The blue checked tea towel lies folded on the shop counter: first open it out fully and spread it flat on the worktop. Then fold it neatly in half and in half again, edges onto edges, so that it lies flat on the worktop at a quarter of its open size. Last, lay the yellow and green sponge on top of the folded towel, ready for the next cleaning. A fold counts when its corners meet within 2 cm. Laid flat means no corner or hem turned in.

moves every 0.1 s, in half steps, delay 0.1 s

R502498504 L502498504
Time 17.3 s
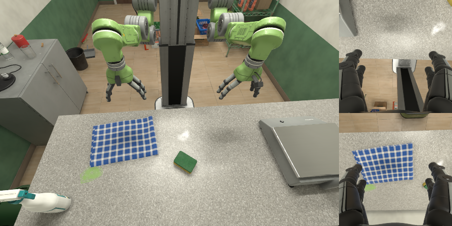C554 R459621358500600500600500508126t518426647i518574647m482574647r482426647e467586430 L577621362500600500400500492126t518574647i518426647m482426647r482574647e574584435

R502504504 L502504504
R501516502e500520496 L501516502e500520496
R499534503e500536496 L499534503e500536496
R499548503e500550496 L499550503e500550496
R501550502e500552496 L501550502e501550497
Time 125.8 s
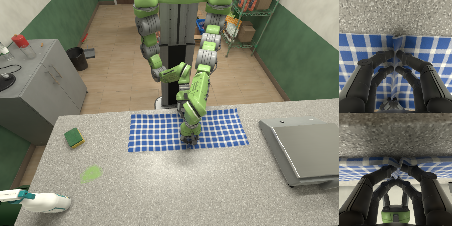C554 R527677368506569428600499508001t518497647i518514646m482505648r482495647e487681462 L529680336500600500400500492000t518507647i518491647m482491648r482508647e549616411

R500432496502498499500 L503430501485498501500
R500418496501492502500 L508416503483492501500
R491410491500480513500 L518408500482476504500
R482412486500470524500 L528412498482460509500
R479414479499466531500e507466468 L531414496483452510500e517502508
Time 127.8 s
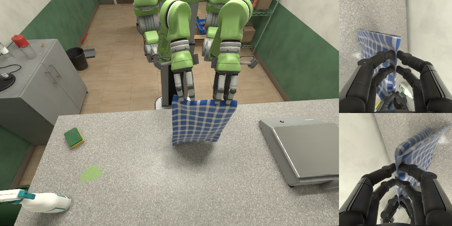C554 R519597334518576437513562578000t518497646i518513646m482505648r482495647e494612417 L549597332496579439495439421000t518507647i518491647m482491648r482507647e559607418

R501472484495488509500 L504470503494488511500
R499490494495496504500
L502498504
hold
hold
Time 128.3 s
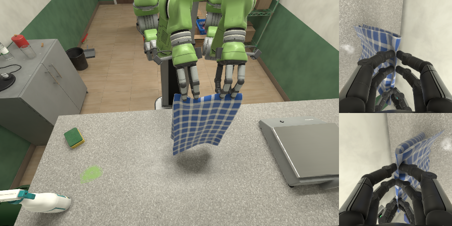C554 R520590329519576437499564577000t518497646i518513646m482505647r482495647e494603414 L550590331496576435510436424000t518507647i518491647m482491648r482507647e559605417

hold
hold
hold
hold
hold
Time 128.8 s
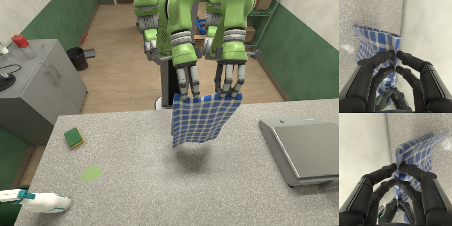C554 R520590329519575437499564577000t518497646i518513646m482505647r482495647e494603414 L550590331496576435510435424000t518507647i518491647m482491648r482507647e559604417

hold
hold
hold
hold
hold
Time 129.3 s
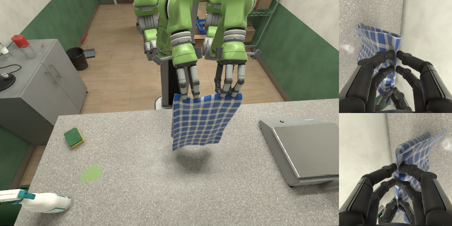C554 R520590329519575437499564577000t518497646i518513646m482505647r482495647e494603414 L550590331496576435510435424000t518507647i518491647m482491648r482507647e559605417

hold
hold
hold
hold
hold
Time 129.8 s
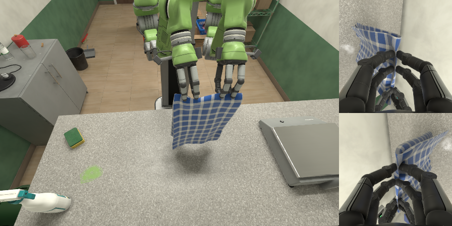C554 R520590329519575437499564577000t518497646i518513646m482505647r482495647e494603414 L550590331496576435510435424000t518507647i518491647m482491648r482507647e559605417

hold
hold
hold
hold
hold
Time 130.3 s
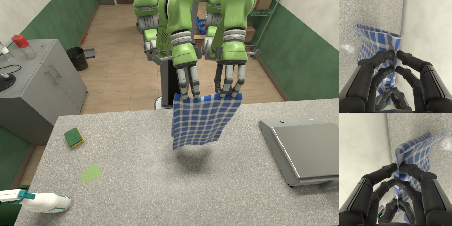C554 R520590329519575437499564577000t518497646i518513646m482505647r482495647e494603414 L550590331496576435510435424000t518507647i518491647m482491648r482507647e559605417

hold
hold
hold
hold
hold
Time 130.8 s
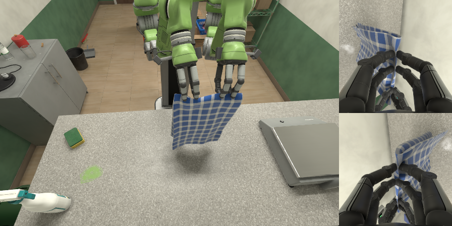C554 R520590329519575437499564577000t518497646i518513646m482505647r482495647e494603414 L550590331496576435510435424000t518507647i518491647m482491648r482507647e559605417

hold
R504504447484504503500 L505500454484500499500
R508504395469506506500 L509500401469500499500
R510508367461506503500 L512506371462500498500
R509510365460504499500 L513508368459498497500
R508512370456504496500 L511508373457498498500
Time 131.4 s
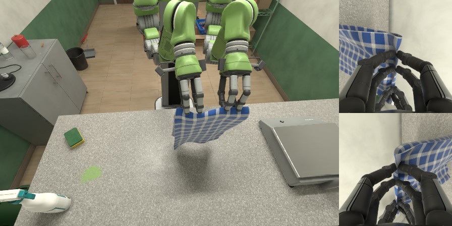C554 R522590312516565426499576566000t518497646i518513646m482505647r482495647e496606409 L551590315497565424510424436000t518507647i518492647m482491648r482507647e560608412

R507510375456502496500 L510508376457500498500
R507514379458502495500r500523488 L510510380457500498500
R507520388460502495500 L509516392462498498500
R504544425473502495500 L506540429475500499500
R502564471 L504562471
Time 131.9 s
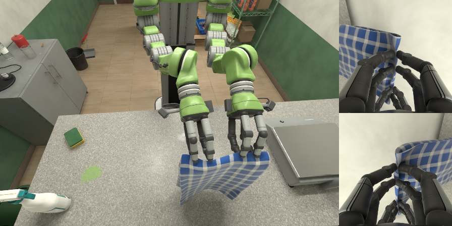C554 R524592279516536408502593537000t518497646i518513646m482505647r482494647e496606403 L554592281499536407509407464000t518507647i518492647m482491648r482507647e561607407

R499576512500502500500 L503576512500500500500
R496576539507500501500 L499574540509500500500
R493564565514500502500 L498562567515502499500
R491552584519500502500 L496550586520502500500
R491552597523500502500 L494550600522500501500
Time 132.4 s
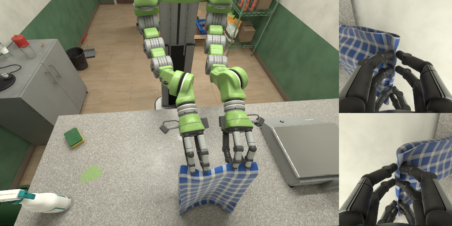C554 R524609281517538409502592538000t518497646i518513646m482505647r482494648e495621405 L554609284499538407509408462000t518507647i518492647m482491648r482507647e562623410

R490560606523500502500 L493556607522500501500
R489572613523500502500 L494572613524502500500
R491584617525500501500 L494582618526502499500
R492588619525500501500 L494586620526502499500
R490588620526500503500 L494586620525502501500
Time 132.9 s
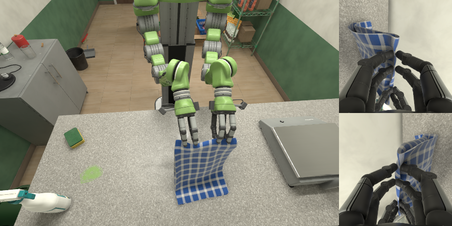C554 R522626308517555418500583556000t518497646i518513646m482505647r482494648e494641416 L551626311498555416510417446000t518507647i518491647m482491648r482507647e561643420

R488586616524500504500 L494584618525502501500
R490582611524500504500 L494580613524502500500
R489582609523500502500 L492578610524502500500
R490578606523502502500 L495576606524502500500
R491578604521502503500 L494576605524502500500
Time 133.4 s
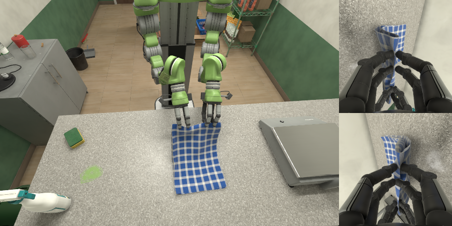C554 R520647338517570431498571571000t518497646i518513646m482505647r482494648e491658433 L549647340496570428510429430000t518507647i518491647m482491648r482507647e561660437

R491574599521500503500 L494572600522502501500
R491570595521500503500 L494568596522502499500
R491566588520500504500 L496566590520502500500
R491562584519500502500 L495562584518502500500
R491560579517500503500 L495558578518502500500
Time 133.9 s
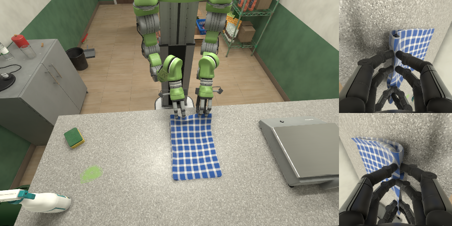C554 R518665363515581443496558582000t518497646i518513646m482505647r482494648e487668449 L547665365494581441510442419000t518507647i518491647m482491648r482507647e562670454

R492550568514500502500 L497548568515502499500
R494542554512500503500 L498540556513502500500
R496526533 L498524534
hold
R497504504
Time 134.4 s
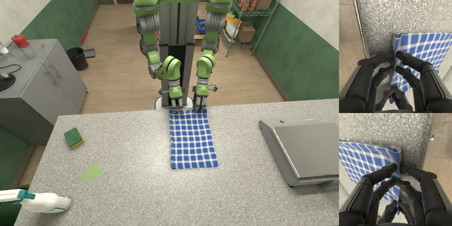C554 R516676378515587453495548587000t518497646i518513647m482505647r482494648e483672460 L546676381493587450511451413000t518507647i518491647m482491648r482507647e564675465

hold
hold
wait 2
Rt500512493i500481491m500480488r500521488 Lt501486493i500520490m500521489r500480489
Rt500501497i500490495m500492494r500509494 L502502504t501496497i500509495m500510494r500492495
Rt500487500i500503499m500510498r500491498 Lt501509499i500493499m500494498r500508499
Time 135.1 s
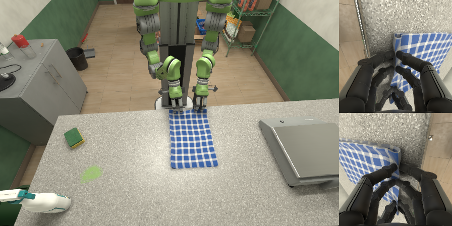C554 R516676378515587453495548588000t518497646i518513646m482505647r482494647e483672460 L546676381493587451510452413000t518507647i518491647m482491648r482507647e564675465

Rt500481500i500510500m500518499r500483499 Lt501515500i500486500m500487499r500516500
Rt500481500i500512501m500519500 Lt500516500i500484501m500485500r500517500
Rt500489500i500509501m500513501r500488501 Lt500509501i500489501m500489501r500512501
Rt500497501m500505501 Lm500495500r500504500
Rt500500501 Li500499500m500499500
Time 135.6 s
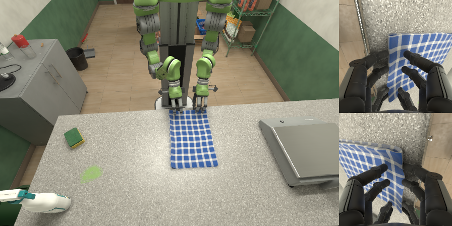C554 R516677378514587453495548588029t518477646i518522646m482522646r482479646e483672461 L546676381493587451510452413029t518524646i518478647m482478647r482523647e564675466

Lt500499500
Ri500499500
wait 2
R498490505 L501490506
R493470514 L503470516
R486448522 L511448524
R469432523 L528432527
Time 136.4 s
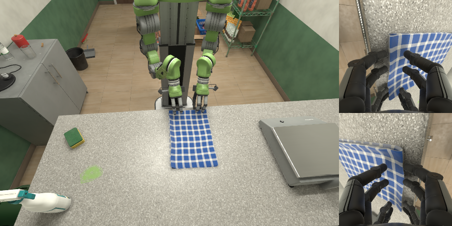C554 R516675379514587453495548588030t518477647i518523646m482523647r482477646e483671461 L546675382493587451510452413030t519523647i518477647m482477646r482523647e564674466

R458430520 L540430523
R456444510 L543444515
R466464503 L535464508
R480484500 L518482505
Re494480511 L505494502e505476520
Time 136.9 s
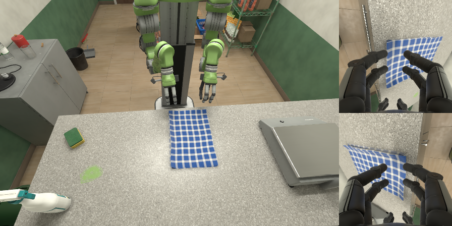C554 R506660383514587453495548587030t518477647i518523646m482523647r482477646e480662461 L555660387493587451510452413030t519523647i518477647m482477646r482523647e567664466

Re496484511
Re498486510
hold
hold
Re496488506
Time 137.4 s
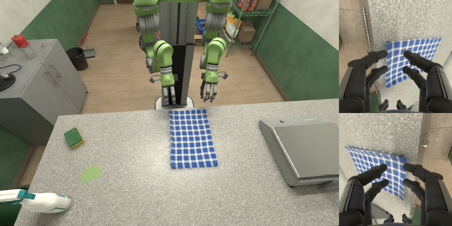C554 R505659383514587453495548588030t518477647i518523646m482523647r482477646e480661461 L555659387493587451510452413030t519523647i518477647m482477646r482523647e568661469

R502500499 L499500498
Re498488505
R500498500 L498500501
hold
hold
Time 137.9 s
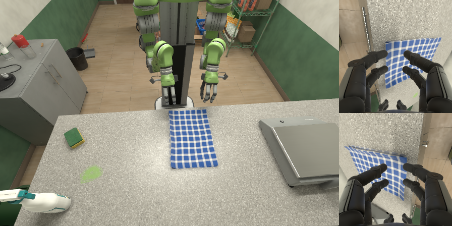C554 R506659382514587453495548588030t518477647i518523646m482523647r482477646e480661461 L555659386493587451510452413030t519523647i518477647m482477646r482523647e568661468

R474496492504514494500t500499500i500502500m500501500r500498500 L523498492503494501500t500502500i500499500m500499500r500501500
R445492482508530489500t500493500i500508500m500507500r500493500 L548500480504486503500t500507500i500493500m500493500r500507500
R418492472513544485500t500488500i500513500m500512500r500487500 L569500463505480506500t500513500i500488500m500488500r500512500
R402494466514554482500t500484500i500517500m500517500r500483500 L575504453503478507500t500516500i500483500m500483500r500517500
R396494463511558481500t500482500i500518500m500518500r500481500 L577504444503476507500t500516500i500483500m500483500r500517500
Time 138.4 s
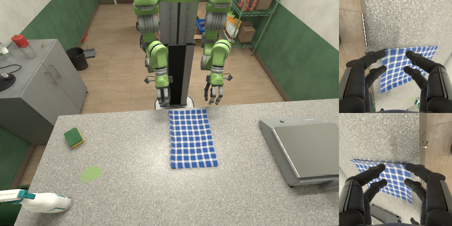C554 R496658379512589455514543589042t518470647i518529646m482529647r482471647e478658458 L564659382495588453518454413042t519529647i518471647m482471647r482528647e570660465

R397496464510558484500t500482500i500519500m500519500r500481500 L571508440505474506500
R395496465511558486500t500482500i500519500m500519500r500481500 L565508432505474506500
R398496466511558486500t500482500i500519500m500519500r500481500 L556510427503476507500
R395498465508560485500t500483500i500519500m500519500r500482500 L547512421503476505500
R395498465507558486500t500488499m500513499 L538516416503474505500
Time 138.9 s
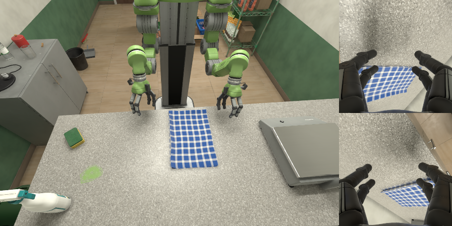C554 R469658369504592462564527572097t518443647i518556647m482556647r482443647e470653448 L582662365498590457540461417074t519545647i518455647m482455647r482545647e576657449

R395498465506558489500 L529518411501474506500
R397498464504560489500 L522518410501474506500
R398500466504560489500 L513518410501474506500
R398500466503560492500 L507520411501476506500
R398500466503560492500 L500518425500480504500
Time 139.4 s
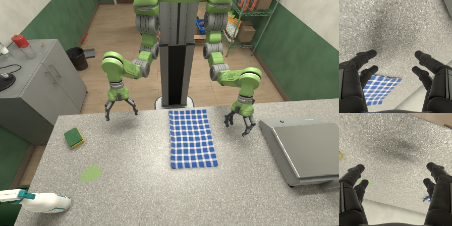C554 R444658360497594467592515535122t518431646i518570647m482569646r482431647e459649436 L590666345502592460558466426074t519545647i518455647m482455647r482545647e579651431

R400500465501560493500 L498512444499484503500
R398502466499560494500 L497504470498490501500e495472485
R398502466497560495500 L497500493
R398502466496562495500
R400504465496562495500
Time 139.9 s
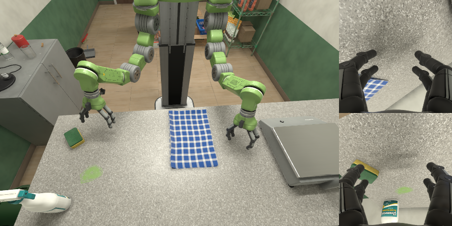C554 R417659350488596474598507482122t518431646i518570647m482569646r482431647e446645423 L590670329505592462569469435074t519545647i518455647m482455647r482545647e579644424

R402508465494560496500
R406512465495558498500
R423516472493550499500
R446516479494538501500
R473510490494520501500
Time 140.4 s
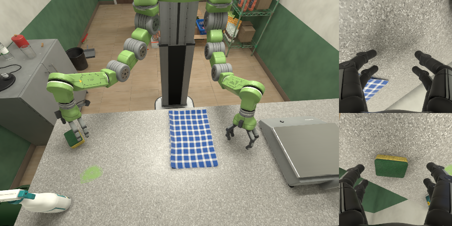C554 R388662340480596481572501431122t518431646i518570647m482569646r482431647e435634414 L590670329505592461569469435074t519545647i518455647m482455647r482545647e579644424

R495500498496506502500
hold
hold
R504500500
hold
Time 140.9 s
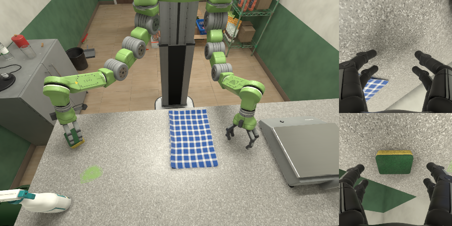C554 R385664339478596481566500425122t518431646i518570647m482569646r482431647e434632414 L590670330505592461569469435074t519545647i518455647m482455647r482545647e579644424

hold
hold
hold
R498512501
R494528496
R491544495
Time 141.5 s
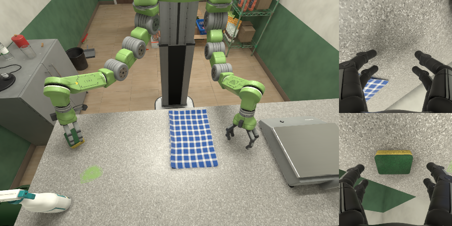C554 R384665338478595480566500425122t518431646i518570647m482569646r482431647e434632414 L590670330505592461569469435074t519545647i518455647m482455647r482545647e579644424

R492550497
R496546500
R501534502
R504518503
hold
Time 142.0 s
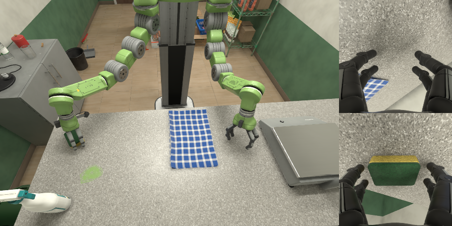C554 R382677337478596481566500425122t518431646i518570647m482569646r482431647e434635415 L590670329505592461569469435074t519545647i518455647m482455647r482545647e579644424

hold
R502496504
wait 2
R503496505
R503494505
hold
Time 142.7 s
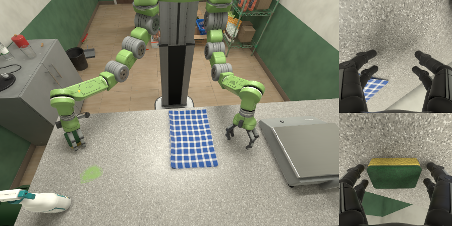C554 R383678337478596480566500425122t518431646i518570647m482569646r482431647e434636415 L590670329505592461569469435074t519545647i518455647m482455647r482545647e579644424

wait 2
Rt500504500i500498500m500496500r500502500
Rt500510500i500492500m500491500r500508500
Rt500513500i500489500m500487500r500511500
Ri500489500m500488500r500511500
Rt500506500i500489499m500488500r500511499
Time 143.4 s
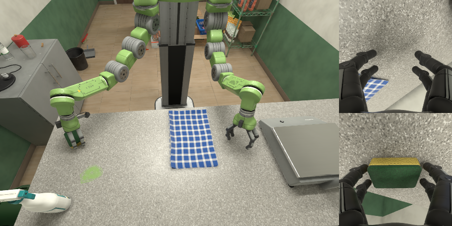C554 R382677337478596480566500425103t518442646i518561647m482559646r482440647e434636415 L590670329505592461569469435074t519545647i518455647m482455647r482545647e579644424

Rt500504500i500489500m500494500r500511500
Rt500504500i500495500m500495500r500504500
Rt500506500i500494500m500495500r500505500
Rt500497500i500496500m500496500
Rt500502501i500489500m500490500r500511500
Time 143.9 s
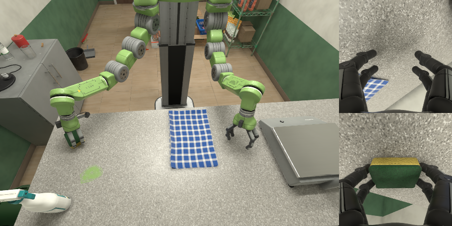C554 R382677337478596480566500425087t518448646i518552646m482550646r482448646e434636415 L590670329505592461569469435074t519545647i518455647m482455647r482545647e579644424

Rt500505501i500485500m500486500r500515500
Rt500508501m500486500r500515500
Rt500508500i500487500m500488500r500513500
Rt500508499i500489499m500489499r500512499
Rt500506499i500492499m500492499r500509499
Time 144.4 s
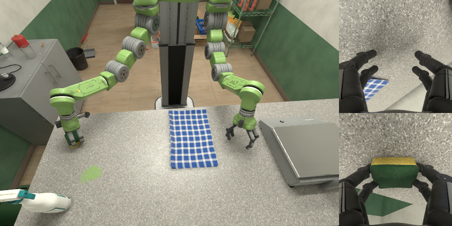C554 R383677337478595480566500425075t518451647i518542647m482541647r482457647e434636415 L590670330505592461569469435074t519545647i518455647m482455647r482545647e579644424

hold
Rm500495500r500506500
Ri500495500
Rt500502500i500496500m500496500r500505500
Rm500496500r500505500
Ri500496500m500497500r500504500
Ri500496500
Rt500502500i500496500
R506494504500498500500i500496500 L503496505
R520470506500494500500 L506478517
R539446508502490499500m500496500 L512462534499500498500
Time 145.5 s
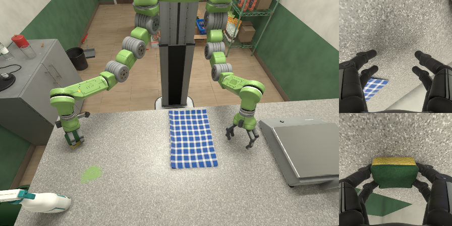C554 R383677337478596480567500426074t518452646i518542647m482542647r482457647e434636415 L590669330505592461569469435074t519545647i518455647m482455647r482545647e579644424

R572432508502484499500 L521452559
R600436510502480499500 L526454578501500497500
R619448508502478499500 L530460587
R625460507504478498500 L529466590503498496500
R629470506504480498500i500496500 L528472593503498496500
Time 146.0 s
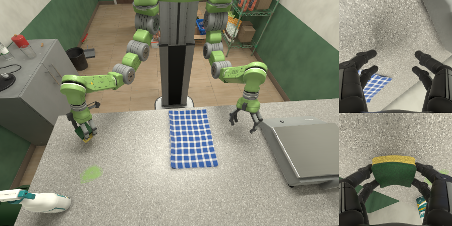C554 R405662339482596478578500437074t518452646i518543647m482541647r482457647e442640415 L595659347507592461568467435074t519545647i518455647m482455647r482545647e580646432

R626476505501480497500r500504500 L528474593
R628480504501478497500 L529476595503500496500
R629482506502478499500 L530478592
R629486506502478499500 L526482578501500497500
R629490506501478497500 L519486560
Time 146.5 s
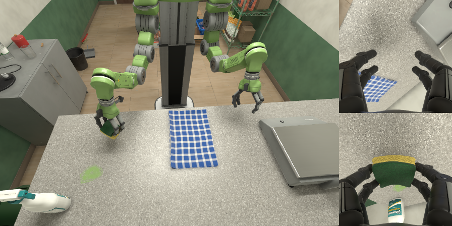C554 R438657340486596476588501453074t518452646i518543647m482541647r482457647e457643416 L602652370510591461568465435074t519545647i518455647m482455647r482545647e582647448

R626494505501480497500 L511494532
R626498505502480499500
R627500502502478499500 L501500502
R625502503499478498500 L501498502502498499500
R626504505499478498500
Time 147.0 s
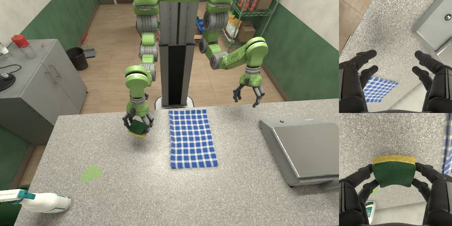C554 R471657340492596475596501470074t518452646i518543647m482541647r482457647e473641419 L604651376511592461568465435074t519545647i518455647m482455647r482545647e582647454

R625506507499480498500
R624508506499480498500 Le496486511
R623514504497478499500
R622518505497478499500
R622526505497478499500
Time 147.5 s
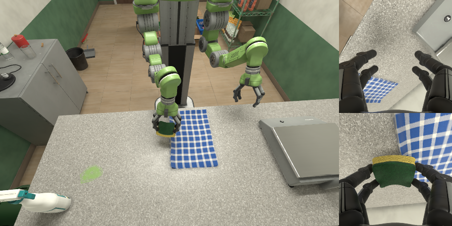C554 R501659341496596473599500487074t518452646i518543647m482541647r482457647e488643419 L604651376511592462568465436074t519545647i518455647m482455647r482545647e581644456

R619534504497480499500
R611542505497480499500
R582550506497482499500
R548550504497486499500
R519542502
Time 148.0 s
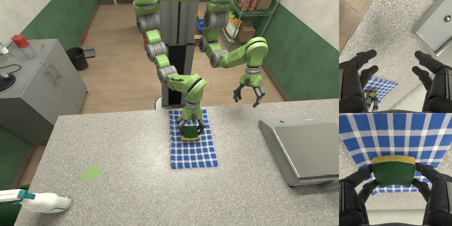C554 R530669342501596471600501505074t518452646i518543647m482541647r482457647e501648421 L604651376511592462568465436074t519545647i518455647m482455647r482545647e581645456

R503528501
R496514502 L496498502
hold
hold
hold
hold
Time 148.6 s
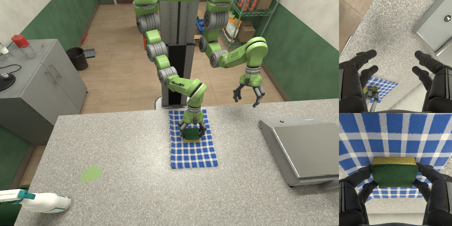C554 R533676342502596470600500508075t518452646i518543647m482542647r482456647e502651422 L604651376511592462568465436074t519545647i518455647m482455647r482545647e581645455

hold
R496500502 L496498502
R495502503 L495498503
hold
R496500502
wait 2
Rt500501501i500496500m500497500r500504500
Rt500495501i500505501m500505501r500496501
Rt500487501i500517501m500517501r500484501
